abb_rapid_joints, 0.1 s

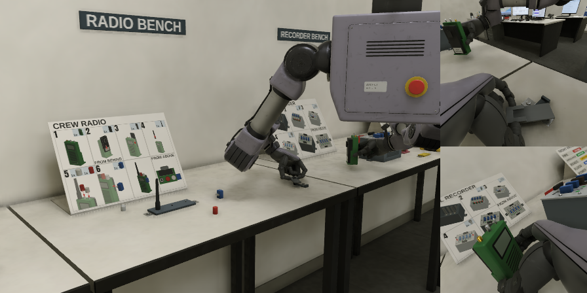R joints 43 -15 49 48 -54 2, 674 84 867, -14 85 -50, 99 17 1, 54, tips 16 13 124, 24 82 126, 5 81 125, -12 43 55, -28 40 51. L joints 4 34 103 79 -96 -29, 374 292 807, -44 -26 -86, -57 82 5, 13, tips 16 -26 108, 22 -64 109, 5 -44 66, -12 -41 59, -27 -39 54. Torso joints 421. Base. Camera -1138 62 1229, 93 32 -19, 33 -95 -1
T_ROB_R: MoveAbsJ [42.8,-14.9,48.7,47.8,-53.9,1.9], vmax, fine, tool0;
T_ROB_R: g_MoveTo 53.9;
T_ROB_R: Set_thumb [16.0,12.6,124.4];
T_ROB_R: Set_index [23.6,81.6,125.6];
T_ROB_R: Set_middle [5.0,81.4,125.1];
T_ROB_R: Set_ring [-11.8,42.7,55.5];
T_ROB_R: Set_little [-27.7,40.1,50.8];
T_ROB_L: MoveAbsJ [3.7,34.0,103.1,79.5,-95.7,-28.5], vmax, fine, tool0;
T_ROB_L: g_MoveTo 13.1;
T_ROB_L: Set_thumb [15.6,-26.1,108.3];
T_ROB_L: Set_index [22.4,-63.9,109.1];
T_ROB_L: Set_middle [5.0,-44.4,66.4];
T_ROB_L: Set_ring [-11.6,-41.3,58.8];
T_ROB_L: Set_little [-27.4,-38.8,53.6];
Set_torso [421.4];
Set_base [0.0,0.0,0.0];

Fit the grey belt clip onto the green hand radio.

T_ROB_R: MoveAbsJ [43.0,-14.9,48.5,47.9,-53.9,1.9], vmax, fine, tool0;
T_ROB_R: g_MoveTo 38.9;
T_ROB_R: Set_thumb [19.3,46.7,116.2];
T_ROB_R: Set_index [22.6,65.2,123.5];
T_ROB_R: Set_middle [4.0,63.9,121.0];
T_ROB_R: Set_ring [-11.7,42.8,55.4];
T_ROB_R: Set_little [-27.5,40.2,50.8];
T_ROB_L: MoveAbsJ [1.4,35.3,111.7,72.9,-92.0,-28.4], vmax, fine, tool0;
T_ROB_L: g_MoveTo 0.0;
T_ROB_L: Set_thumb [16.6,-31.1,107.3];
T_ROB_L: Set_index [22.5,-60.8,108.0];
T_ROB_L: Set_middle [5.0,-44.4,65.4];
T_ROB_L: Set_ring [-11.6,-42.3,57.8];
T_ROB_L: Set_little [-27.4,-39.8,52.6];
Set_base [0.0,0.1,0.0];
